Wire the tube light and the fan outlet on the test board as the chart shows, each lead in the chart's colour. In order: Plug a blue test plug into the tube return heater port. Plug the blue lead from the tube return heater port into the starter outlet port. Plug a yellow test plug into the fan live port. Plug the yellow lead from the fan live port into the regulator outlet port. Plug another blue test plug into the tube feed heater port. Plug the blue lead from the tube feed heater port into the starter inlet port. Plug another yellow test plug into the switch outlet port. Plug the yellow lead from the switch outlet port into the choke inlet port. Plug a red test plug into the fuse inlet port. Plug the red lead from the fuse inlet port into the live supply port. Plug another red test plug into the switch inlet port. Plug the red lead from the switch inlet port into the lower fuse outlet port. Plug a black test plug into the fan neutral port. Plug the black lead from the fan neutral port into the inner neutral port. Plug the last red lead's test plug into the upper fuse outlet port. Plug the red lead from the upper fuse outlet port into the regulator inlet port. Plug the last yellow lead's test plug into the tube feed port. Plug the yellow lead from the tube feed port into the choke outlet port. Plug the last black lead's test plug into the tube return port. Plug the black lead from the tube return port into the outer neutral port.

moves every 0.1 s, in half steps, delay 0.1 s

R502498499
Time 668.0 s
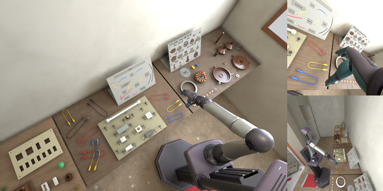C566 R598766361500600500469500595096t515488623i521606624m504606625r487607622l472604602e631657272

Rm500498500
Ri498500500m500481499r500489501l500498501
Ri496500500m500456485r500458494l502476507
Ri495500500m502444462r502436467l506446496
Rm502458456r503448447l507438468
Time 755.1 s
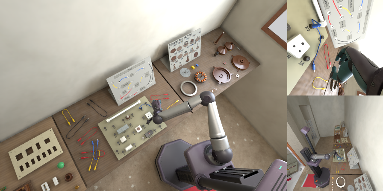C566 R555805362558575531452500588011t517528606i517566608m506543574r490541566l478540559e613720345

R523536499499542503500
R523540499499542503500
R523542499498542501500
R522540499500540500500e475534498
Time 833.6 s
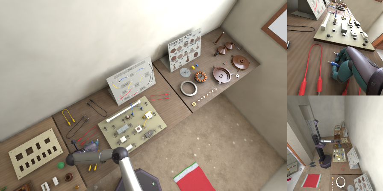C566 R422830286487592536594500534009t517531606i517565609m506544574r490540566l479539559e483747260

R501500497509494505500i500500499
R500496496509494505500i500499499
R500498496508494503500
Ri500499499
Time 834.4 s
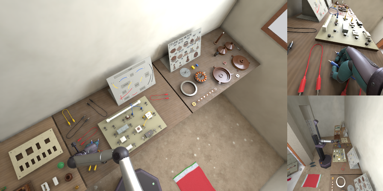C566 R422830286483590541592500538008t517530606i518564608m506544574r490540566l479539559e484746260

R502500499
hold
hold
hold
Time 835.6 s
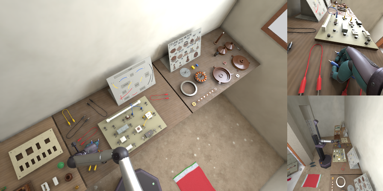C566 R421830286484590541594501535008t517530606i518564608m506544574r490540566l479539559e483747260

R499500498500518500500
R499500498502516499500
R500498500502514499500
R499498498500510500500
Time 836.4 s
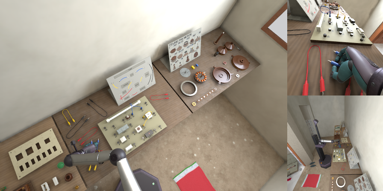C566 R421830286490590543597500523008t517530606i518564608m506544574r490540566l479539559e480750258

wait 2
R502500499
hold
R502502499
hold
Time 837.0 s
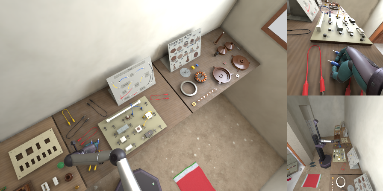C566 R421831286490590543597500523008t517530606i518564608m506544574r490540566l479539559e479750258

R502502499
hold
hold
Rt500504500i501495500
hold
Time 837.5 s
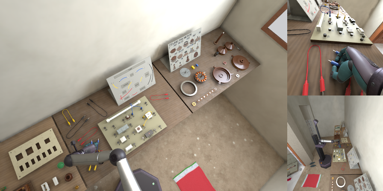C566 R421831286490589543597500523008t518531606i518563607m506544574r490540566l479539559e479750258

hold
R504500498i500496500
Rt499502501i500496501
Rt500498500i499500500
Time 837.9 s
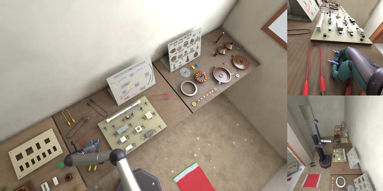C566 R421831286490589543597500523002t518534606i518558608m506544574r490540566l479539559e479750258

Rt500500499i500499499m500500499r500500499l500500499
Rt500501498i500498498m500500497r500500497l500500497
Rt500503499i501497499
Rm500500497r500500497
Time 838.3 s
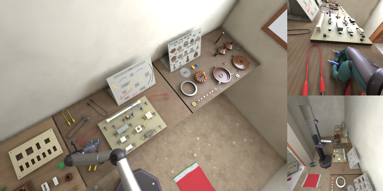C566 R421831286490590543597500523002t518534605i518558607m506544572r490540564l479539558e479750258

Rm500500497r500500497l501500498
Rt500503499i500497499m500500497l501501498
Rm500500497r500500497l500501498
Ri500496499m500500497l500500498
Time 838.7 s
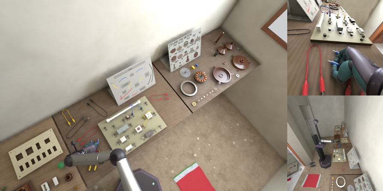C566 R421831286490590543597500523001t518534606i519557607m507544568r490540561l479540555e479750258

Rt500503499m500500497r500501498l500500498
hold
hold
R502496499m500501499r499501499l500501499
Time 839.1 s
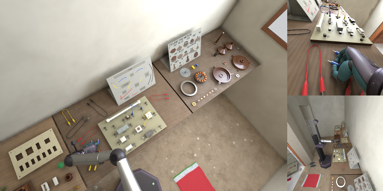C566 R421831286490590543597500523001t518534606i519557607m507544565r490541559l479540553e479750258

R502492499
R502484499
R504478498t500502499i500498499r500501500
R504476498m500499502l500500501
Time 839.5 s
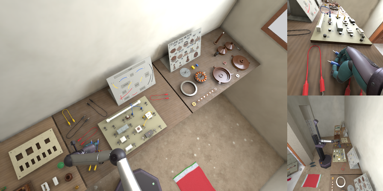C566 R421830286490590543597500523001t518534606i518557608m507545565r490541558l479541552e480749258

R504476500r500500501l500500502
R503482501m500499502r500500502
Rm500500502
hold
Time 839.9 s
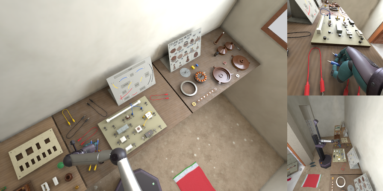C566 R421826286490590543597500523001t518534606i518557608m507544567r490542560l478541554e480747258

hold
hold
R502492499
R502486499t500504499i501496498l501499500
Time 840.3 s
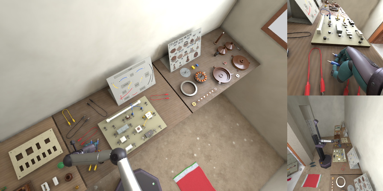C566 R421826286490590543597500523001t518534606i518557608m507544568r490542560l478541554e480747258

R502480499t500506498i501494497m500500498r500500498l501500499
R502480499t501506498m500500497l500501498e497480499
R502482499i501493497r500501497l500501498
R502486499m500500497l500501498e492474497
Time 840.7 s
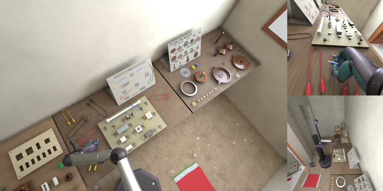C566 R421823286490589543597500523000t518535606i519556608m507544565r490542558l478541553e480744259

R504490498m500501498r500501498
Rt501506497
hold
R502498499
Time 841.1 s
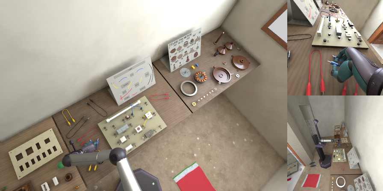C566 R421822286490590543597500523000t518535606i519556608m507545563r490543556l478542551e480742258

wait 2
R504486498498494501500
R504472498494486501500
R504450498490476498500
R503438497485468496500e536456513
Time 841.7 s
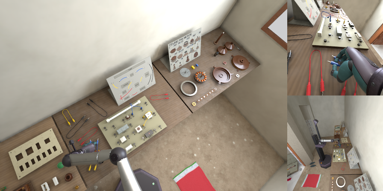C566 R421821286488590542597500526000t518535606i519556608m507545563r490543556l478542551e481740259

R503428497484464494500
R505428496483462492500
R503426497483460492500m500500499
R503430497485460491500
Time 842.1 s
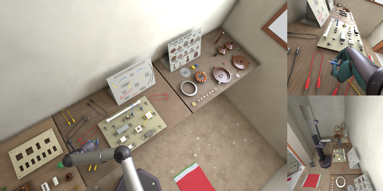C566 R421809285484594530589500546000t518535606i519556608m507545563r490543556l478542551e489730261

R501434497485460489500
R503436497486460488500
R502438495486460488500
R501440493486460488500
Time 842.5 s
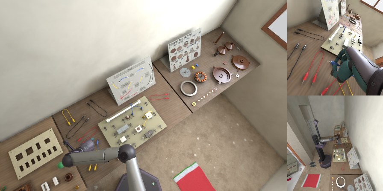C566 R421798284484597518575500566000t518535606i519556608m507545562r490543556l478542551e494721261

R499442492487460486500e523468499
R497442493489460485500
R498442494489462485500
R496442495492462486500
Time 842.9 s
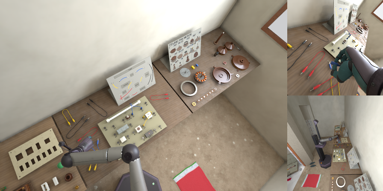C566 R421789283489599508559500581000t518535606i519556608m507545562r490543556l478542551e498716261

R498444494492460486500
R498446494494460485500
R498448494493460483500
R498448494495460483500
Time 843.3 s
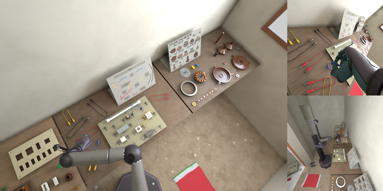C566 R420780282497600501539500592000t518535606i519556608m507545562r490543556l478542551e501710259

R498448496495460483500
R498450496496460485500
R499452498497460484500
R500452500500460485500e513482494
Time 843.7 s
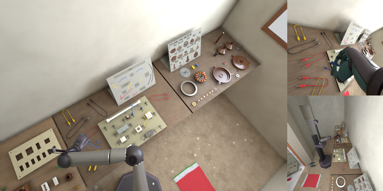C566 R420772281507600499517500599000t518535606i519556608m507545562r490543556l478542551e502705258

R500452500500460485500
R499454498500460485500
R499456498502460484500
R498458496503458486500
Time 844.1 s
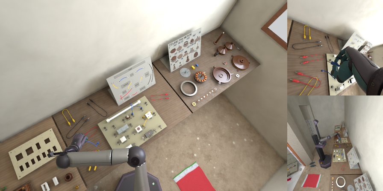C566 R420764281516599501493500600000t518535606i519556608m507545562r490543556l478542551e505702256

R501460497503458486500
R502462499504460485500
R502462499505460487500
R502464499505460487500
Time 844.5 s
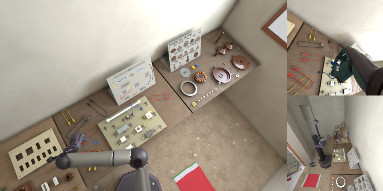C566 R420758281524597508470500595000t518535606i519556608m507545562r490543556l478542551e507699255

R504466500506462489500
R504472500504468489500
R504478500504474494500
R502482499503482497500e510502502
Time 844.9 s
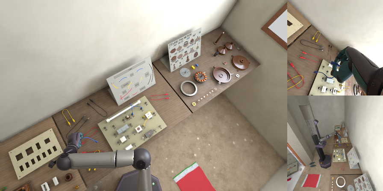C566 R420753282528595516451500587000t518535606i519556608m507545562r490543556l478542551e511697254

R504488500503490497500
hold
hold
hold
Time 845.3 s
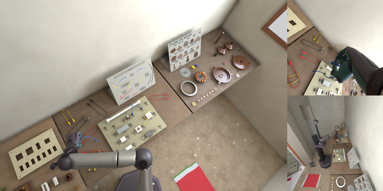C566 R420751282528594519446500584000t518535606i519556608m507545562r490543556l478542551e511697254

hold
hold
hold
hold
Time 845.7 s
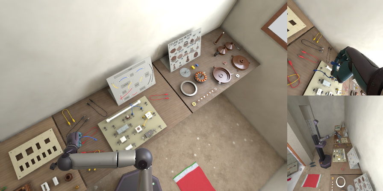C566 R420751282528594519446500584000t518535606i519556608m507545562r490543556l478542551e511697254

hold
hold
hold
hold
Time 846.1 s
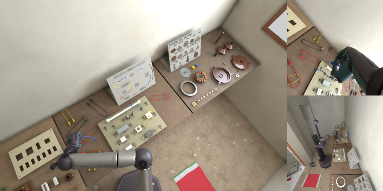C566 R420751282528594519446500584000t518535606i519556608m507545562r490543556l478542551e511697254

hold
hold
hold
hold
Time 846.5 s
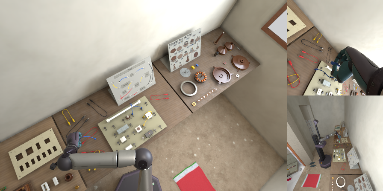C566 R420751282528594519446500584000t518535606i519556608m507545562r490543556l478542551e511697254

hold
hold
hold
R491506493500498500500
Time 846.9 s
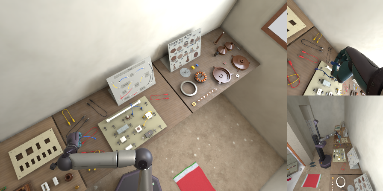C566 R420751282528594519446500584000t518535606i519556608m507545562r490543556l478542551e511697254

R478514485502496499500
R460528478503490497500
R452542475506486493500
R460558478509482490500
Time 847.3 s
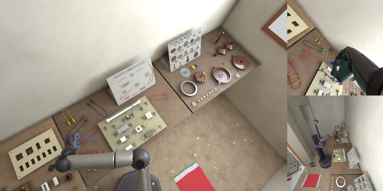C566 R414755280529593521442500582000t518535606i519556608m507545562r490543556l478542551e506699255

R473572483510478487500
R491580493513474486500
R503582501515470485500e491532515
R517570510517468484500
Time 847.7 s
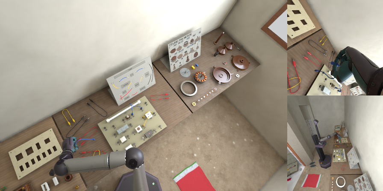C566 R411767279533589532432500573000t518535606i519556608m507545562r490543556l478542551e501703256

R533554521517468484500
R549532533516470487500
R562520543515474489500
R569510549514478492500
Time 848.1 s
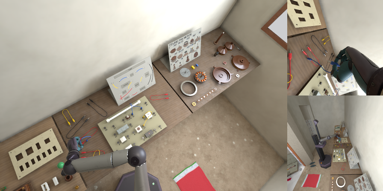C566 R416774283534583544421500561000t518535606i519556608m507545562r490543556l478542551e505704257

R571508550512482493500e574492505
R570508551512482493500
R569510549512482493500
R569516549514480492500e570500501
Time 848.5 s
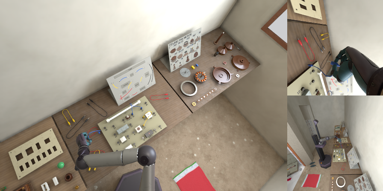C566 R427776292532578554415500552000t518535606i519556608m507545562r490543556l478542551e517702258

R569520549515478494500
R565526550517476493500
R563530551518472492500e568516501
R558538549522470491500
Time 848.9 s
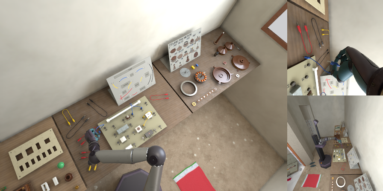C566 R438779301528571564409499541000t518535606i519556608m507545562r490543556l478542551e528702258

R557544547523468492500i501493496
R556550545524470494500t501506498i501494496
R556552544522470495500i501493496e575560507
R555556542523474497500
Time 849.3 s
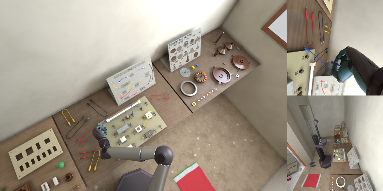C566 R446786309519561577403500524000t518535606i519556608m507545562r490543556l478542551e539706258

R553560543521476498500i501494496
R549562542519480498500
R546564541516484497500e555586502
R542570537515488496500
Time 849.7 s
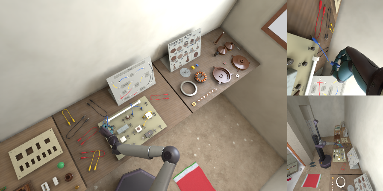C566 R455796317509552585401499511000t518535606i519556608m507545562r490543556l478542551e551719259

R537574530514490496500
R528570519e527582502
R517562508
R509548501502498499500
